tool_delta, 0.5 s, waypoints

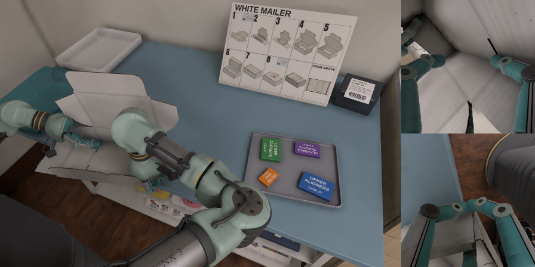R -168 623 356, 0 100 -1, -89 0 -45, 4, tips 0 -6 142, 7 0 142, -11 12 144. L -366 598 517, 88 47 -3, -45 87 19, 71, tips 0 46 147, 40 -23 146, -32 -21 146. Base. Camera 1511, -4 76 65, 100 6 0

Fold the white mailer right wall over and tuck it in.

R504499503500501500508t500514491i475489481m523481482 L522521432501508520444t500482496i468519491m529519491 B500500500
